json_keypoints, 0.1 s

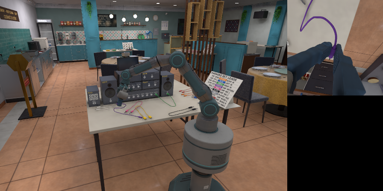R 280 620 961, 4 27 -96, -100 3 -4, 10. Base. Camera -973 705 1511, 91 -20 -36, -22 -98 -1
{"arm": {"points": [274.4, 587.8, 1076.4, 294.6, 620.0, 961.6, 264.5, 620.9, 960.5]}, "base": [0.0, 0.0, 0.000]}

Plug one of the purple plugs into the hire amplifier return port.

{"arm": {"points": [294.4, 580.6, 1114.2, 310.1, 612.0, 998.8, 284.3, 613.9, 998.7]}}
